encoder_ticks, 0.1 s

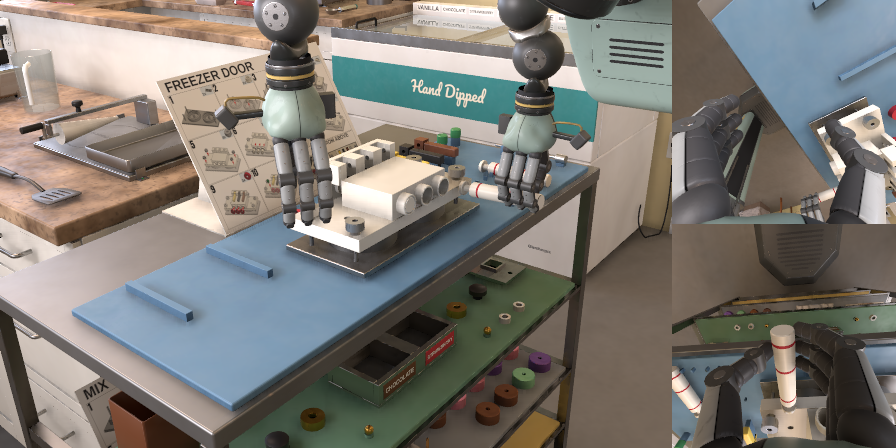R joints 89 24 -117 138 -72 -21 110, 285 -113 90, 0 0 -100, 0 100 0, 21, tips 0 -20 144, 23 19 146, 0 19 146, -23 19 146. L joints 121 60 -128 130 -73 5 -60, 404 300 203, 0 0 -100, 82 -58 0, 98, tips 0 59 145, 23 -58 147, 0 -57 147, -23 -58 147. Torso joints 895. Base. Camera -231 931 566, 61 -67 -42, -75 -66 -4
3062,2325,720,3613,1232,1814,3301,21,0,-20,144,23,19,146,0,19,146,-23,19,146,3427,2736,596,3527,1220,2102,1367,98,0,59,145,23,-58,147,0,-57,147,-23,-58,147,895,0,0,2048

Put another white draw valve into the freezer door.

3089,2190,741,3572,1243,1865,3396,6,0,-7,139,23,12,144,0,10,144,-23,11,144,3429,2737,597,3530,1219,2104,1369,99,0,59,145,23,-58,147,0,-58,147,-23,-58,147,895,0,0,2048
